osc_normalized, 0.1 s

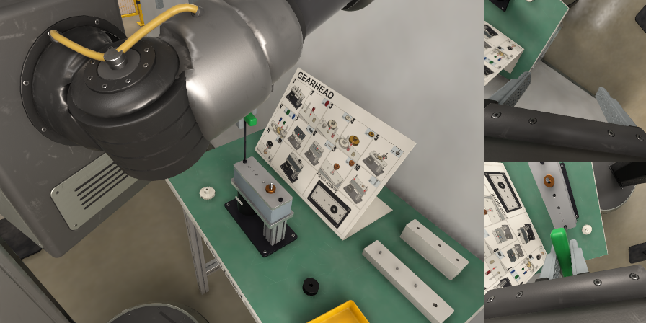R 422 -139 1112, -1 -1 -100, -86 50 0, 17. L 582 188 1256, 0 0 -100, 0 100 0, 110. Base. Camera -92 -473 1554, 61 41 -68, 55 -83 0

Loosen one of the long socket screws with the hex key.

[-0.005, 0.003, -0.009, 0.000, 0.000, 0.000, 1.00, 0.000, 0.000, 0.000, 0.000, 0.000, 0.000, -1.00, 0.000, 0.000, 0.000]
